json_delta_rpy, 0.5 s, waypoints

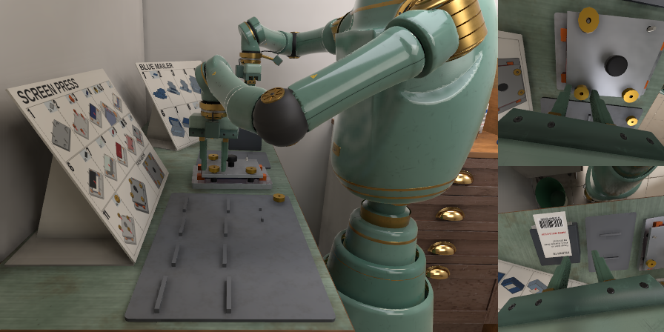R 361 -299 162, 0 0 -100, -13 99 0, 40. L 456 33 57, 0 0 -100, -100 9 0, 36. Base. Camera 429 876 334, -6 -95 -31, -100 5 5

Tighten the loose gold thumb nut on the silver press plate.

{"right": {"position": {"x": -0.1, "y": 0.1, "z": 0.4}}, "left": {"position": {"x": -0.6, "y": 0.8, "z": -2.1}, "rotation": {"roll": 0.0, "pitch": 0.1, "yaw": 30.9}}, "base": {"forward": 0.2, "left": -0.2, "turn_left": 0.0}}
